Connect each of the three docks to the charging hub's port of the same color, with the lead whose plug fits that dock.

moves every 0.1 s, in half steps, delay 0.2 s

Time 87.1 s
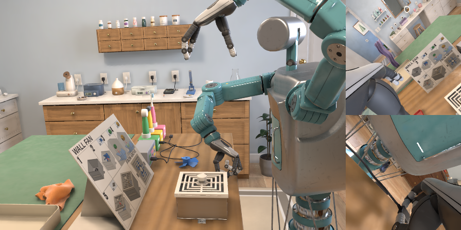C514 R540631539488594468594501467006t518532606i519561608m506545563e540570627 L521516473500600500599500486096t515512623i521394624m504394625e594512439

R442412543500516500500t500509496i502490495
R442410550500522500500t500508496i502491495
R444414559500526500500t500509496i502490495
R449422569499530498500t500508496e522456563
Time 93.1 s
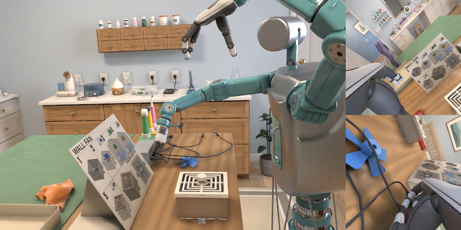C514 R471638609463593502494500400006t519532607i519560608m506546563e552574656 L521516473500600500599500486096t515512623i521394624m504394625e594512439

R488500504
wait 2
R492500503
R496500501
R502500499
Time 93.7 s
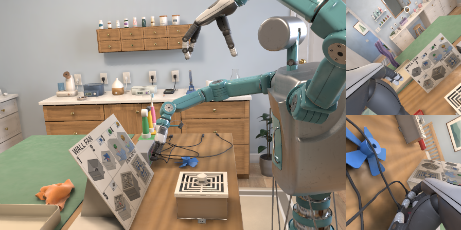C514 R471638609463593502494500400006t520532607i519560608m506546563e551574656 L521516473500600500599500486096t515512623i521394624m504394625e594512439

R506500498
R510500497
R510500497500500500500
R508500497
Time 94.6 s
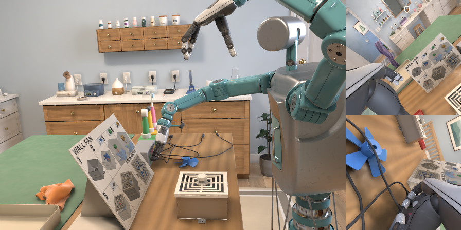C514 R472638609462593503493500400006t518532607i519559608m506546563e552574657 L521516473500600500599500486096t515512623i521394624m504394625e594512439

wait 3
Rt501511495i502489494
Rt500502499i500498499
Rt500499500i500501500
Rt500498500i500501500
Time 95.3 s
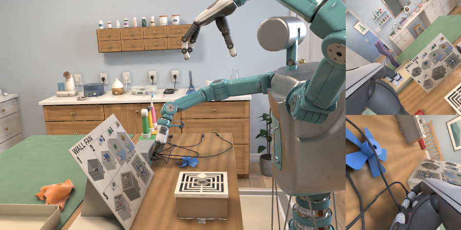C514 R472638609462593503493500400006t518532607i519560608m506546563e552574657 L521516473500600500599500486096t515512623i521394624m504394625e594512439

Rt500497500i500501500
Rt500497500i500502500
Rt499495500i499504499
Rt499498499i499504499
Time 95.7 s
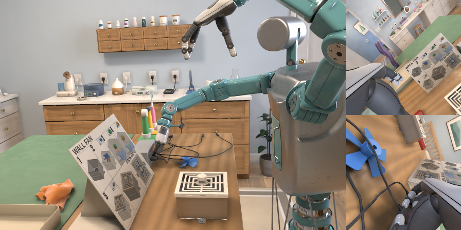C514 R472638609462593503493500400010t518529607i519562608m506546563e552574657 L521516473500600500599500486096t515512623i521394624m504394625e594512439

Ri500504500
Rt500501500i500503500
R504492499
R515476497
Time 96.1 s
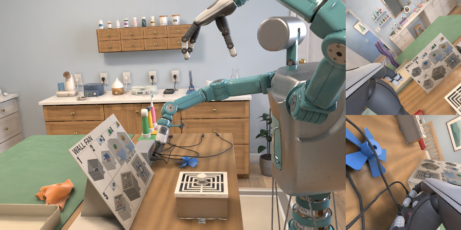C514 R472638609462593503493500400014t517527606i518566607m506546563e552574657 L521516473500600500599500486096t515512623i521394624m504394625e594512439

R527456503t500497500i499504500m500499504
R537442517i499503500m500498507
R545436541m500498507
R551432567500502503500m500499507e559458566
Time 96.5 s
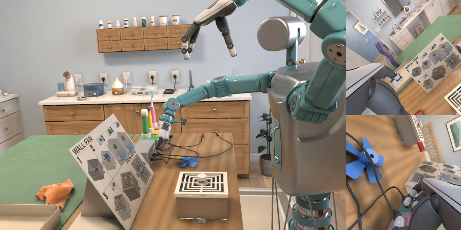C514 R477630610462592503493500400017t517525607i517569607m506544567e556569664 L521516472500600501599500486096t515512623i521394624m504394625e594512439

R554430584500506503500
R554436597499508506500
R553444603500508507500
R553446605500508507500m500500501
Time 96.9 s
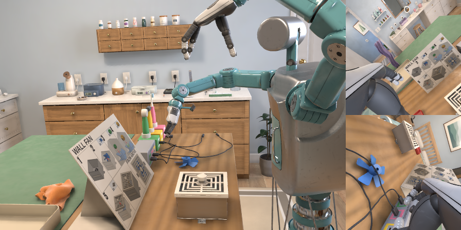C514 R488616626459591504489500401018t517524607i517570607m506543573e571562678 L521516473500600501599500486096t515512623i521394624m504394625e594512439

R553446605502508506500e592484544
R551446607502510506500e588484535
R552446608503510508500
R553446610502510509500
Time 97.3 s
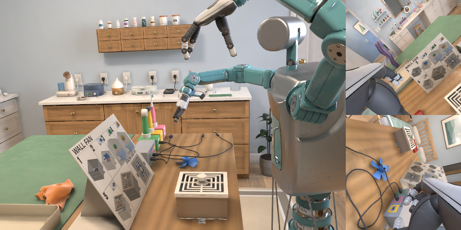C514 R499604648455589508483500401018t517524607i517570607m506543574e590559687 L521516473500600501599500486096t515512623i521394624m504394625e594512439

R556448610502510509500
R555448609502510506500
R554448607502508506500
R551448604502508506500
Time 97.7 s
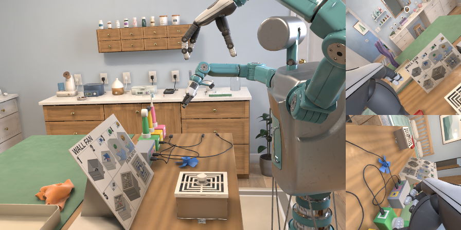C514 R510593671450586512476500403018t517524607i517570607m506543574e607559691 L521516473500600501599500486096t515512623i521394624m504394625e594512439

R549452598502508506500
R542456588504508505500
R534462574502506503500
R528466561
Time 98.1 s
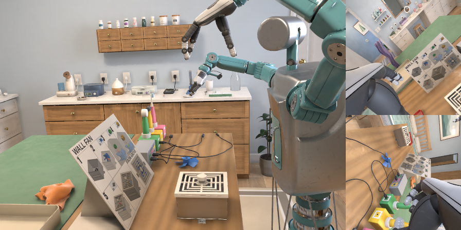C514 R520583691446583516471500404018t517524607i517570607m506543574e616559691 L521516473500600501599500486096t515512623i521394624m504394625e594512439

R523470552
R518476539
R512484526
hold
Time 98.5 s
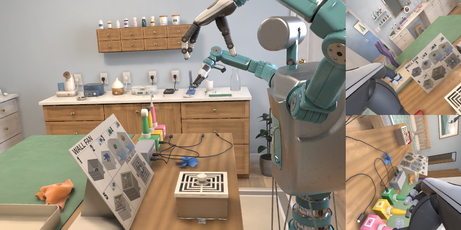C514 R526577702446582517470500405018t517524607i517570607m506543574e616558691 L521516473500600500599500486096t515512623i521394624m504394625e594511439

R501498504
R500500500
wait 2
B502500508
B504502525
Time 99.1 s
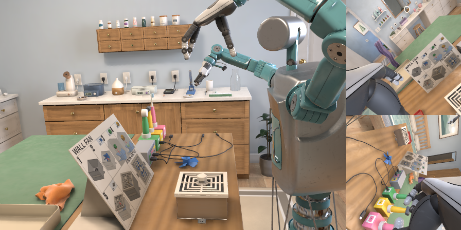C514 R526576704446583517470500405018t517524607i517570607m506543574e616558691 L521516473500600500599500486096t515512623i521394624m504394625e594511439

B507503542
B508503550
B508503548
B506502536
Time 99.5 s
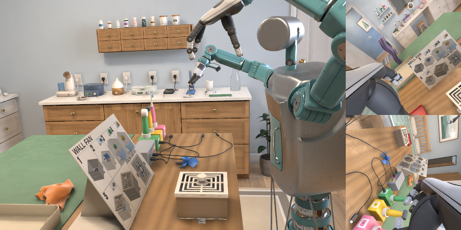C514 R511576694445583512478500402018t517524607i517570607m506543574e598558688 L526516463500600500600500495096t515512623i521394624m504394625e604512435

B503501517
hold
hold
hold
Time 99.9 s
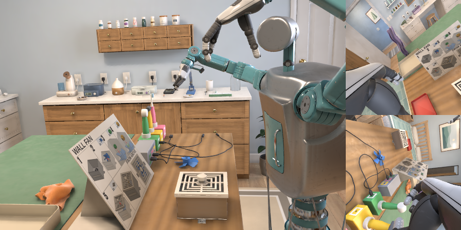C514 R497576682444583508487500401018t517524607i517570607m506543574e587558686 L532516454500600501600500503096t515512623i521394624m504394625e610512434

hold
hold
hold
hold
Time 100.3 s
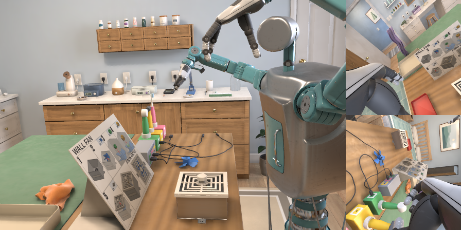C514 R498576683444583508486500401018t517524607i517570607m506543574e588558686 L532516454500600500600500503096t515512623i521394624m504394625e610511434

R500506500 L498506501
R497518499e498518501 L497516499e495518498
R497530499e496532500 L497530499e489534496
R498542501e494544501 L495540498e487546495
R498548501499500498500e498546501 L496548500499500498500e488552495
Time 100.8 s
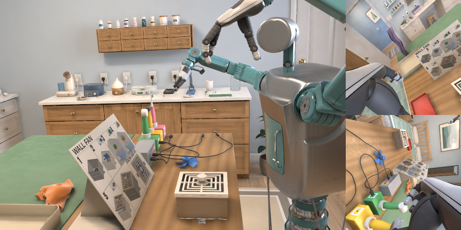C514 R497579683444583508487500401018t517524607i517570607m506543574e587561686 L532520454500600500600500503096t515512623i521394624m504394625e609515433

R500558500e501546502 L498556501e488558490
R498552501e503542501 L498552501e491554491
R498542501e501536502 L497542499e491548495
R500540500e501536502 L500540500e491546495
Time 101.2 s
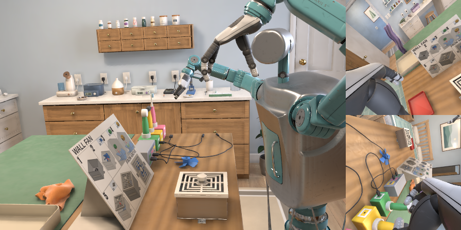C514 R497590683445583508486500401018t517524607i517570607m506543574e587570686 L531530454500600500600500503096t515512623i521394624m504394625e607526431

R500540500e503534501 L500540500e489548496
R500540500e503536501 L500542500e489550496
R500546500e502536499 L500544500e489552496
R500544500e502538499 L500544500e488552495
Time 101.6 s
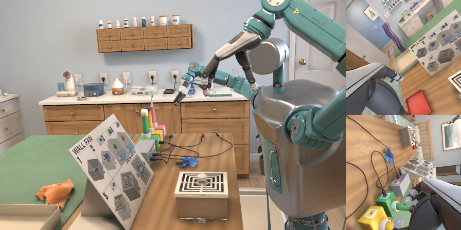C514 R497599683445583508486500401018t517524607i517570607m506543574e588578686 L531539454500600500600500503096t515512623i521394624m504394625e605536430

R500542500e502534499 L500542500e487550497
R500542500e502534499 L500544500e487552497
R500548500e502536499 L500546500e487554495
R500544500e504534498 L500544500e487552495
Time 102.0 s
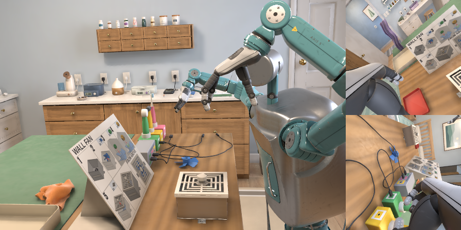C514 R497608683445583508487500401018t517524607i517570607m506543574e588585686 L531548454500600500600500503096t515512623i521394624m504394625e602547429

R500542500e503532496 L503542501e489550496
R500540500e503530496 L503540501e487550497
R502542499e503532496 L502542499e487552497
R502538499e504534496 L502540499e488550499
